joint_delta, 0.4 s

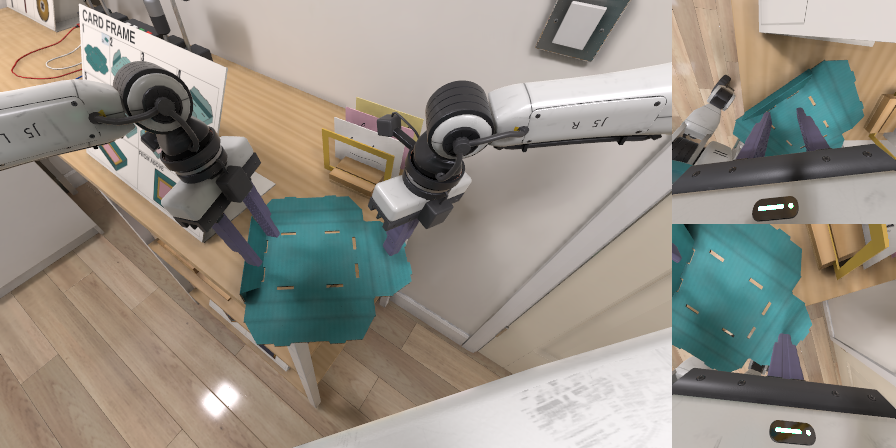R joints 95 54 -107 121 -97 71 55, 405 -194 31, 9 9 -99, 23 -97 -7, 0. L joints 90 23 -97 90 -78 74 -65, 451 20 55, -11 -23 -97, 78 -62 6, 47. Torso joints 367. Base. Head -16 52. Camera 142 -20 478, 59 -16 -79, -27 -96 0

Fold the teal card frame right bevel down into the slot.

R514517487473542561692500 L487533500535493435746500 B500500500
